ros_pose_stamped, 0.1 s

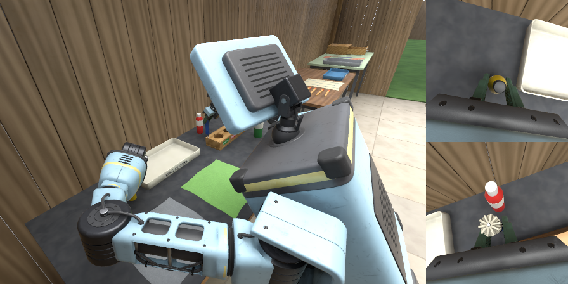R 678 -469 106, 56 -13 -82, -24 -97 -1, 23. L 676 132 75, 46 -6 -89, -14 -99 -1, 33. Base. Camera 55 519 646, 44 -74 -51, -87 -50 -3
right_pose: {position: {x: 0.6777, y: -0.4689, z: 0.1062}, orientation: {x: 0.946, y: -0.115, z: 0.302, w: 0.034}}
right_gripper: {position: 0.0227}
left_pose: {position: {x: 0.6759, y: 0.1320, z: 0.0754}, orientation: {x: 0.969, y: -0.068, z: 0.238, w: 0.013}}
left_gripper: {position: 0.0331}
base: {forward: 0.0000, left: 0.0000, turn_left: 0.000}

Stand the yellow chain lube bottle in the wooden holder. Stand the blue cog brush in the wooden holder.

right_pose: {position: {x: 0.6696, y: -0.4476, z: 0.1450}, orientation: {x: 0.947, y: -0.110, z: 0.301, w: 0.029}}
right_gripper: {position: 0.0137}
left_pose: {position: {x: 0.6728, y: 0.1257, z: 0.1021}, orientation: {x: 0.968, y: -0.072, z: 0.240, w: 0.018}}
left_gripper: {position: 0.0237}
